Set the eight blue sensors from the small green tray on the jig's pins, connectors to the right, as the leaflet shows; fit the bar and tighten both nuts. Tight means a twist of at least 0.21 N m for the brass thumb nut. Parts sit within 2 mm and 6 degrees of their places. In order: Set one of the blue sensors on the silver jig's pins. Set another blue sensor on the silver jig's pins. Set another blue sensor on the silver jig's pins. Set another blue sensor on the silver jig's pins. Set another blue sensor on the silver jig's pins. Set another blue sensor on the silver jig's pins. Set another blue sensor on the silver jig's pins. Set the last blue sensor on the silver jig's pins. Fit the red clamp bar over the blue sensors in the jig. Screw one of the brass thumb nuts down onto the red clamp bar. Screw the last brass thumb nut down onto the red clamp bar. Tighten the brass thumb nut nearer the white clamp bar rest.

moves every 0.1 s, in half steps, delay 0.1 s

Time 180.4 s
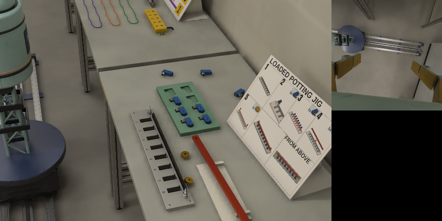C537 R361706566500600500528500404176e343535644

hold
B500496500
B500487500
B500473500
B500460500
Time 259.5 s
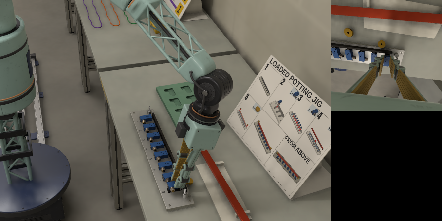C537 R519761509476597494526500403020e458623580

R500516500
R500510500500500500515
R500504500500500500506
hold
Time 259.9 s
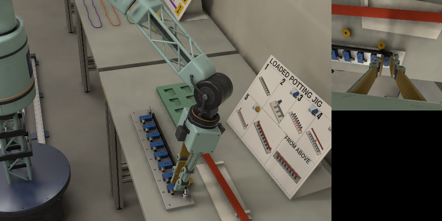C537 R519764509476597494526501403026e459625579

hold
hold
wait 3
R500496500
R500490500
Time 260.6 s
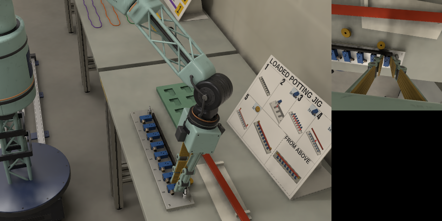C537 R519764509476597494526500403027e459625579

R501474502500498500500
R504458502502494499500
R514446503504482499500
R525448505508468497516
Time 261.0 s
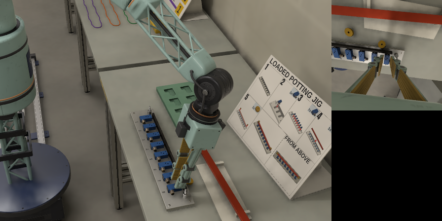C537 R519758509477597494528501404027e458621580

R541464506514448496500
R549480508517432493500
R559496509517426493500
R560500510516422492500
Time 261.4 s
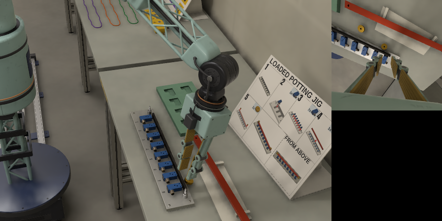C537 R527750510482598495560507420041e458619582

R560500510515422490500
R557502510512422489500
R560502510511420488500
R560502510510420486500
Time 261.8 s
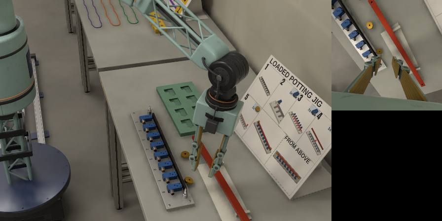C537 R539750512489599497594510468043e461625582

R553502508505430487500
R543506507504442488500
R532512505503458491500
R518518502503476493500
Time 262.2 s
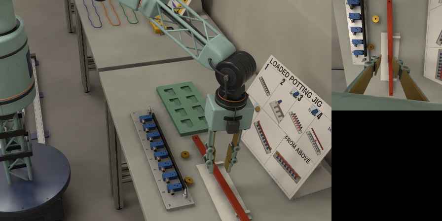C537 R551750515497600499598503520043e463630583

R510516501499490496500
R503510501501496497500
R500506500
hold
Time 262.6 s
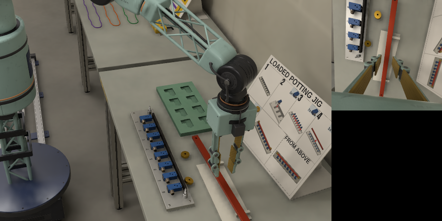C537 R553753515500600500595500532043e464632582

hold
hold
R500504500
R500510500
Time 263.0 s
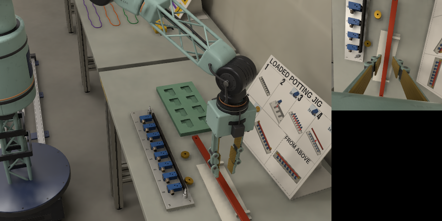C537 R553754515500600500595500532043e464632582

R499526503
R499540503
R501544502
R500538500
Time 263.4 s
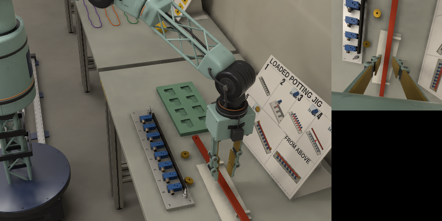C537 R553759515500600501595500532043e464635582

R500524500
R500514500
R500506500
hold
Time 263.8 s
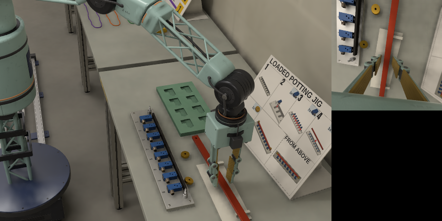C537 R553765515500600500595500532043e465639581

R500500500499500498466
hold
hold
hold
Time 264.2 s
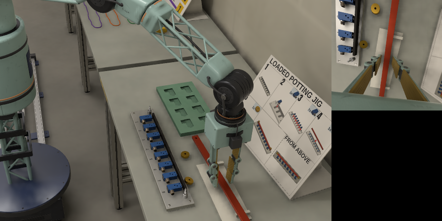C537 R553765515501600500595499532041e465637582

hold
hold
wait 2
R500496500
R500488500
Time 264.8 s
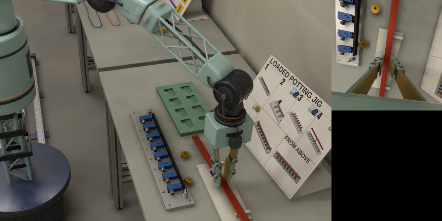C537 R553765515501600500595499532021e465637582

R497468502
R492450506
R476438521498502501500
R457444536
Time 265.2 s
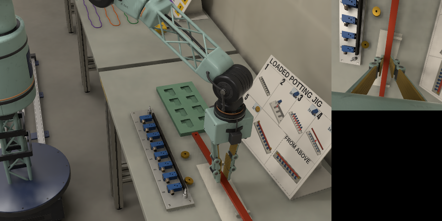C537 R552758516501600499595499532021e463627583

R439460553
R429480562502502503500
R418494572502504503500
R408494579
